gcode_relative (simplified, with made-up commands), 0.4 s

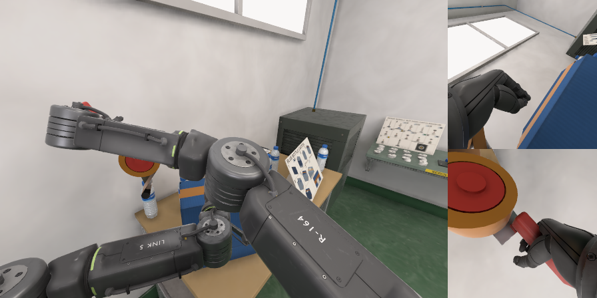R 715 46 539, 84 -53 12, 48 62 -63, 0, tips 8 21 105, 18 31 82, 4 25 67, -7 21 69, -16 27 73. L 551 -195 351, 79 -15 -60, -49 43 -76, 0, tips 11 -39 102, 19 -41 105, 2 -41 105, -11 -42 102, -23 -44 92. Base. Head -23 24. Camera 141 -36 683, 84 -36 -41, -39 -92 0

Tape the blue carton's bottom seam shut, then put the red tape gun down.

T1 G91 G1 X-1.2 Y-5.5 Z5.5 A-0.4 B-0.7 C0.0 S0.6
T2 G91 G1 X3.3 Y6.0 Z0.7 A-0.1 B0.6 C0.3 S0.0
T2 M100 (thumb) -0.7 1.0 -0.4
T2 M100 (index) 1.0 -0.5 0.4
